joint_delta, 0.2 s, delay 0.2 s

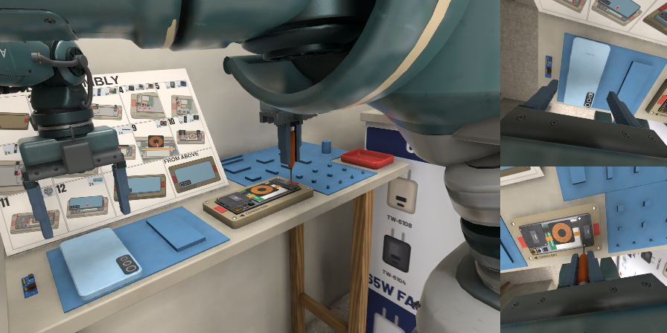R joints 85 21 -90 119 -95 90 -87, 327 -22 88, 0 1 -100, 7 -100 -1, 15. L joints 85 79 -93 122 -95 84 43, 362 341 74, 0 0 -100, 1 -100 0, 92. Torso joints 390. Base. Camera -116 395 271, 77 -56 -31, -60 -80 -6

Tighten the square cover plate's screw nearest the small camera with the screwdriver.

R504499494496503495274485
